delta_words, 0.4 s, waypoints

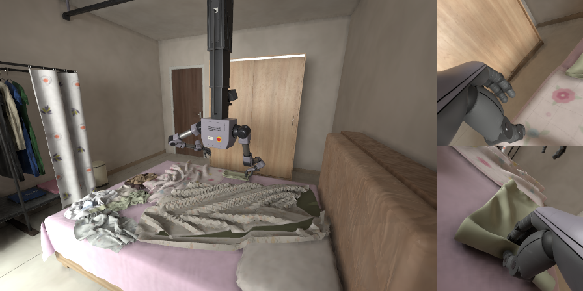R 350 886 1949, -18 98 6, -91 -19 36, 4, tips 17 45 118, 22 62 123, 5 66 123, -13 69 122, -33 70 109. L -122 688 2123, 13 98 14, -69 19 -70, 46, tips 14 -16 124, 23 -77 125, 5 -77 125, -13 -77 122, -34 -78 110. Base. Camera 1380, 0 25 97, 100 -1 0

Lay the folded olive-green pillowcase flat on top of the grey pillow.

R left 7 up 1 away 2 tipleft 1 close 4t501514495i499486497m500490499r500491500l502491500 L right 0 open 1t500500500i500500500m500500500r500500500l500500500 B500500500
